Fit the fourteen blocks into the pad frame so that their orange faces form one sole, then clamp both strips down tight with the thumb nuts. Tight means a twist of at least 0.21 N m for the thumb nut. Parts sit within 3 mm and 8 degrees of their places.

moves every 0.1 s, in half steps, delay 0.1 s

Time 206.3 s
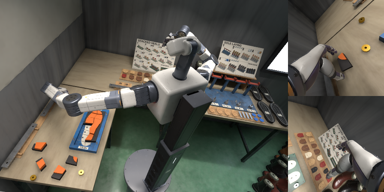C543 R579672586500600500449500586096t515488623i521606624m504606625r487607622l472604602e660666546 L391753485501600501483501401084t515503624i524404626m507404625r490460566l479460559e439679408

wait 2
Lt500499500
L500502500t500494501i500502500m499503500
L502504499t500497500
L503506501t500494500i500502500m500503500
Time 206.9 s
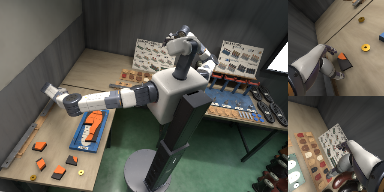C543 R579672586500600500449500586096t515488623i521606624m504606625r487607622l472604602e660667546 L391754485501600501483501401078t515499625i524406626m506406625r490460566l479460559e439679408

L504508503t500502500i500499500m500501500
L504510503t500502500i500501500
L504512500i500501500m500499500
L503512501
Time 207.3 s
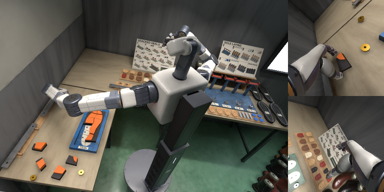C543 R579672586500600500449500586096t515488623i521606624m504606625r487607622l472604602e660667546 L391756485501600501483501401078t515500625i524406626m506407625r490460566l479460559e439680408

L501512502
L500512500
L500514500
L500512500
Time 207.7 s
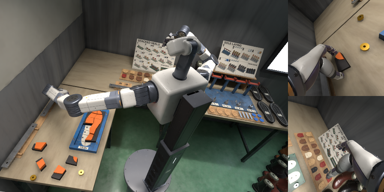C543 R579672586500600500449500586096t515488623i521606624m504606625r487607622l472604602e660666546 L392759485501600501483501401078t515500625i524407626m506406625r490460566l479460559e439682409

L499512503
L499510503
L501510502
L499506498
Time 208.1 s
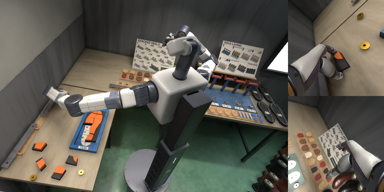C543 R579672586500600500449500586096t515488623i521606624m504606625r487607622l472604602e660666546 L392761485501600501483501401078t515500625i524407626m506406625r490460566l479460559e439683411

L499504498
hold
L502502499
hold
hold
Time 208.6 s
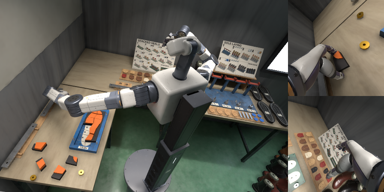C543 R579672586500600500449500586096t515488623i521606624m504606625r487607622l472604602e660667546 L392761485501600501483501401078t515500625i524407626m506406625r490460566l479460559e440683411

hold
Lt500497500i500504500m500505500
hold
Lt500497500i500504500m500505500
Lt500497500i500504500m500505500
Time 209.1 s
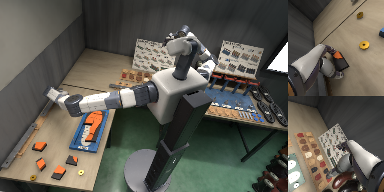C543 R579672586500600500449500586096t515488623i521606624m504606625r487607622l472604602e660667546 L392761485501600501483501401071t515497625i524411626m506411625r490460566l479460559e440683411

Lt500497500i500504500m500505500
Lt500497500i500504500m500505500
Lt500497500i500498500m500505500
Lt500497500m500505500
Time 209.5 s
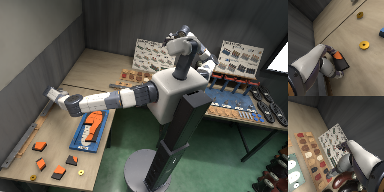C543 R579672586500600500449500586096t515488623i521606624m504606625r487607622l472604602e660667546 L392761485501600501483501401063t515494625i524414626m506417625r490460566l479460559e440683411

Lt500497500m500505500
Lt500497500m500501500
Li500501500m500502500
Lt500491500i500505500m500505499r500499498l500500498
Lt500484499i499508500m500508498r500500497
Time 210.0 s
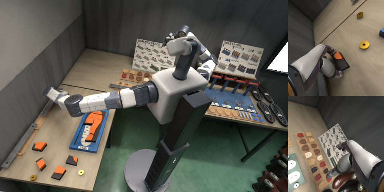C543 R579672586500600500449500586096t515488623i521606624m504606625r487607622l472604602e660667546 L392761485501600501483501401060t516492625i524413626m506420626r490460565l478460559e440683411

Lt500483499i499507500m500509498r500500497l501500497
Lt500483498i499507500m500511498r500500497
Lt501483498r500500497l501499498
Lm500512498r500500497l500500498
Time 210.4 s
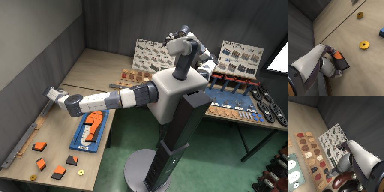C543 R579672586500600500449500586096t515488623i521606624m504606625r487607622l472604602e660667546 L392761485501600501483501401057t515490625i523415626m506420625r490460561l479460556e440683411

Lr500500497l500500498
R500490500e500490500 L500490500e499484503
R500474500e500472500 L500474500t500483498m500511497r500499498l500499498e499466503
R500456500e500456500 L498454501e498452501
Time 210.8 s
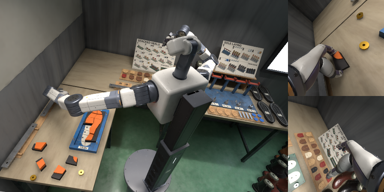C543 R579670586500600500449500586096t515488623i521606624m504606625r487607622l472604602e660664547 L391759485501600501483501401057t516490625i523416626m506421626r490460558l479460553e439680411

R502450499e498452501 L500448500e499452498
R502450499e498454501 L500448500t500482498r500499498l500499499e499452498
R500458500e500456500 L500458500e500456500
R500474500e502468499 L500474500e501470502
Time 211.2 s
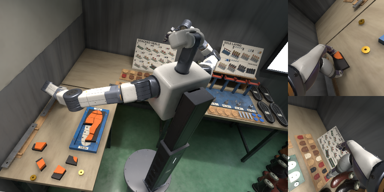C543 R579660586500600500449500586096t515488623i521606624m504606625r487607622l472604602e660654547 L391749485501600501483501401057t516490624i523416626m506421625r490458556l478458552e439670411

R500490500 Li500506499r499498499l500500499
hold
hold
hold
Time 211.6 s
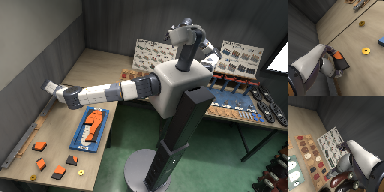C543 R579659586500600500449500586096t515488623i521606624m504606625r487607622l472604602e660653546 L391748485501600501483501401057t516490624i523416625m506421625r490457555l478458551e439669411

hold
L507498501500498500500
L514498502500494500500
L522498504500490500500
L532498506500486500500
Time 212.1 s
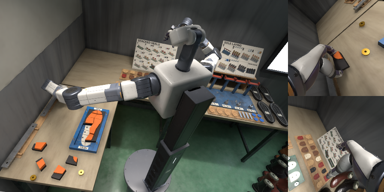C543 R579659586500600500449500586096t515488623i521606624m504606625r487607622l472604602e660653546 L393748485501600501486501401057t515490624i523416625m506421625r490457555l478458551e439667408

L544494511500482500500
L555492515500478500500
L570492518500472500500
L578492521500468500500
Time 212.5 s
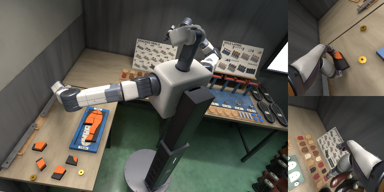C543 R579658586500600500449500586096t515488623i521606624m504606625r487607622l472604602e660653546 L403747488500600500500500400057t515490624i523416625m506421625r490457555l478458551e439662400

L578494521501468497500
L573494519501470497500
L570496518499472498500
L573496519500470500500
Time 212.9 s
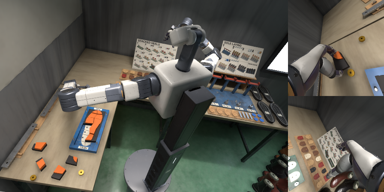C543 R579659586500600500449500586096t515488623i521606624m504606625r487607622l472604602e660653546 L418746492501600500521500402057t515490624i524416625m506421625r490457555l478458551e439659397

L576496517500468500500
L579494518500466500500
L579492518500466500500
L570492518500470500500
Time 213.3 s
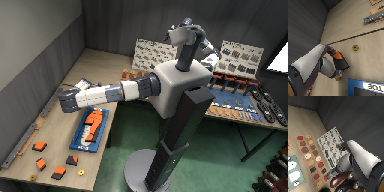C543 R579658586500600500449500586096t515488623i521606624m504606625r487607622l472604602e660653546 L434745496501600500542500409057t515490624i524416625m506421625r490457555l478458551e439662398

L559494515502474499500
L548496511500480500500
L538498508500484500500
L525498505500490500500
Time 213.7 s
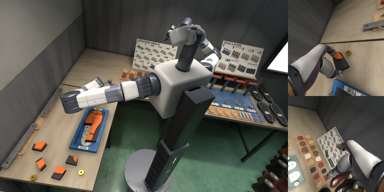C543 R579658586500600500449500586096t515488623i521606624m504606625r487607622l472604602e660653546 L446743498501600501557500418057t515490624i524416625m506421625r490457556l478458551e440667402

L515500503500494500500
L505500502
hold
hold
